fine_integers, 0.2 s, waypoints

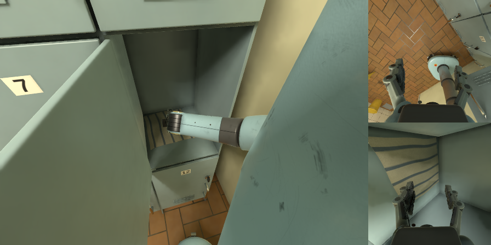R 428 -491 829, 53 -53 -65, 43 -50 75, 70. L 501 241 968, 0 0 -100, 0 -100 0, 104. Camera 111 -71 1331, 35 -62 -70, -87 -50 0
42789,-49083,82922,21667,8373,4293,7001,50098,24117,96770,-31416,-9,-4,10400

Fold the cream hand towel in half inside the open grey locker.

43938,-51446,82078,20684,8859,4655,7000,50098,24115,96760,-31417,-9,3,10400
